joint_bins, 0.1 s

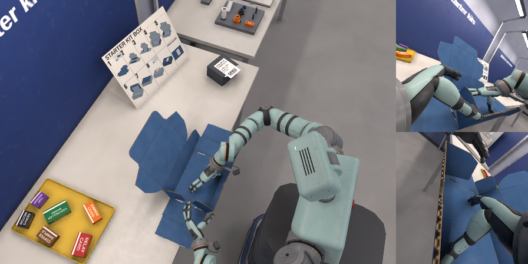R joints 66 41 -52 113 75 -80 45, 493 -7 798, 2 1 -100, 58 81 2, 81, tips 14 -31 89, 18 110 90, 3 111 91. L joints 64 87 -83 126 73 36 53, 461 136 890, -1 -98 -18, -97 5 -22, 81, tips 13 10 103, 18 -90 104, 3 -90 105. Torso joints 144. Base. Camera 321 509 2137, 19 -47 -86, -92 -38 0

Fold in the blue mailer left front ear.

128 128 128 128 128 128 128 255 128 128 128 128 128 128 128 128 128 134 124 130 123 137 121 136 255 128 128 128 128 128 128 128 128 128 128 128 128 128
